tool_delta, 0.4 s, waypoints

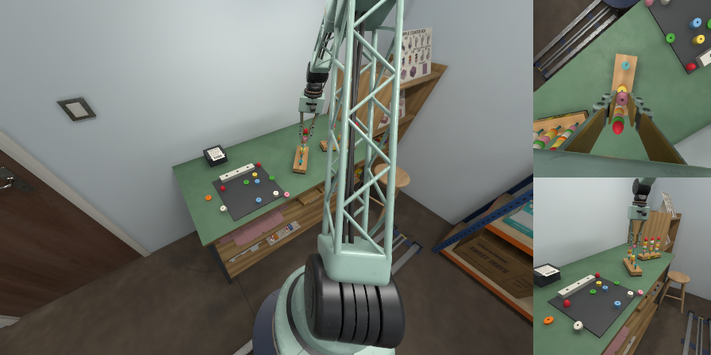R 228 589 905, 0 100 0, -98 0 22, 26. Camera 785, 0 72 69, 100 0 0

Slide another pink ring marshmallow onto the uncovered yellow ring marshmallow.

R500500511500500500496
